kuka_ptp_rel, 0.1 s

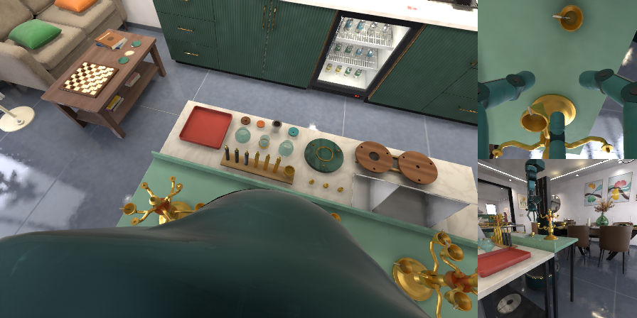R joints -68 -25 130 -41 -99 -99, 210 124 961, 3 5 -100, -93 37 -1, 55, tips 0 -36 152, 31 18 152, -31 18 152. Torso joints 844. Base. Camera 91 17 1719, 44 13 -89, 28 -96 0

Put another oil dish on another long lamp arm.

PTP_REL {A1 1.27, A2 -0.77, A3 -3.07, A4 0.18, A5 0.97, A6 3.34}
GRIP(54.3)
